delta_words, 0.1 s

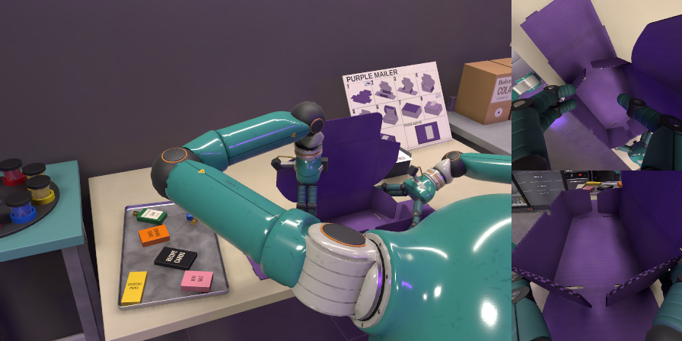R 341 675 987, -82 47 -32, -36 0 93, 126, tips 0 -93 133, 12 96 133, -12 91 135. L 125 577 894, 9 98 17, 19 -18 97, 56, tips 0 37 138, 12 -36 139, -12 -36 139. Base. Camera 713, 0 48 88, 100 1 0

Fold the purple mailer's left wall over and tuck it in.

R down 1t500503502i500499501m500497503 L left 35 down 9 near 17 tipaway 3 cw 17 tipright 1 close 2t500500496i500502494m500502494 B500500500
